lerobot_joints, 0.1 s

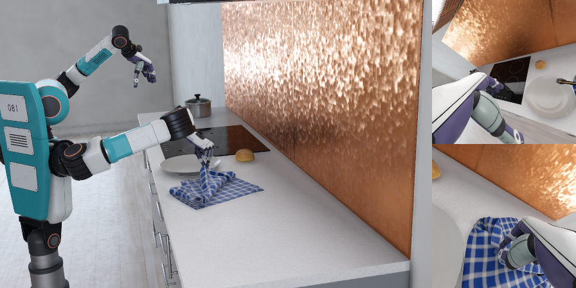R joints 123 49 -118 98 75 -97 115, 567 -332 994, -2 3 -100, 32 -95 -4, 0, tips 15 43 120, 17 57 121, 7 33 70, -8 29 65, -17 31 57. L joints 127 4 -67 61 74 -106 54, 559 -54 1315, 0 0 -100, -100 0 0, 93, tips 15 10 122, 21 -103 119, 4 -105 123, -13 -106 119, -28 -102 98. Torso joints 335. Camera -1073 -1524 1615, 79 55 -26, 56 -83 -5
{"right_j1.pos": 123.0, "right_j2.pos": 49.3, "right_j3.pos": -118.0, "right_j4.pos": 98.4, "right_j5.pos": 74.9, "right_j6.pos": -96.5, "right_j7.pos": 115.2, "right_grip.pos": 0, "right_thumb_x.pos": 15.2, "right_thumb_y.pos": 42.6, "right_thumb_z.pos": 120.3, "right_index_x.pos": 16.8, "right_index_y.pos": 57.1, "right_index_z.pos": 121.3, "right_middle_x.pos": 6.7, "right_middle_y.pos": 32.7, "right_middle_z.pos": 69.9, "right_ring_x.pos": -7.7, "right_ring_y.pos": 29.0, "right_ring_z.pos": 64.6, "right_little_x.pos": -16.8, "right_little_y.pos": 30.7, "right_little_z.pos": 56.8, "left_j1.pos": 127.0, "left_j2.pos": 3.7, "left_j3.pos": -67.5, "left_j4.pos": 60.8, "left_j5.pos": 73.7, "left_j6.pos": -106.2, "left_j7.pos": 53.6, "left_grip.pos": 100, "left_thumb_x.pos": 15.0, "left_thumb_y.pos": 9.7, "left_thumb_z.pos": 122.0, "left_index_x.pos": 21.2, "left_index_y.pos": -103.4, "left_index_z.pos": 119.1, "left_middle_x.pos": 4.0, "left_middle_y.pos": -104.9, "left_middle_z.pos": 122.9, "left_ring_x.pos": -12.5, "left_ring_y.pos": -105.6, "left_ring_z.pos": 119.4, "left_little_x.pos": -28.4, "left_little_y.pos": -101.5, "left_little_z.pos": 98.4, "t1.pos": 334.8}

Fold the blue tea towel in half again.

{"right_j1.pos": 120.9, "right_j2.pos": 47.3, "right_j3.pos": -118.0, "right_j4.pos": 100.2, "right_j5.pos": 73.3, "right_j6.pos": -96.3, "right_j7.pos": 118.6, "right_grip.pos": 0, "right_thumb_x.pos": 19.4, "right_thumb_y.pos": 68.7, "right_thumb_z.pos": 106.0, "right_index_x.pos": 22.4, "right_index_y.pos": 26.5, "right_index_z.pos": 106.3, "right_middle_x.pos": 6.7, "right_middle_y.pos": 32.7, "right_middle_z.pos": 69.6, "right_ring_x.pos": -7.9, "right_ring_y.pos": 29.2, "right_ring_z.pos": 62.9, "right_little_x.pos": -16.1, "right_little_y.pos": 30.7, "right_little_z.pos": 57.5, "left_j1.pos": 127.0, "left_j2.pos": 3.7, "left_j3.pos": -67.5, "left_j4.pos": 60.8, "left_j5.pos": 73.7, "left_j6.pos": -106.2, "left_j7.pos": 53.6, "left_grip.pos": 100, "left_thumb_x.pos": 15.0, "left_thumb_y.pos": 9.7, "left_thumb_z.pos": 122.0, "left_index_x.pos": 21.2, "left_index_y.pos": -103.4, "left_index_z.pos": 119.1, "left_middle_x.pos": 4.0, "left_middle_y.pos": -104.9, "left_middle_z.pos": 122.9, "left_ring_x.pos": -12.5, "left_ring_y.pos": -105.6, "left_ring_z.pos": 119.4, "left_little_x.pos": -28.4, "left_little_y.pos": -101.5, "left_little_z.pos": 98.4, "t1.pos": 334.8}
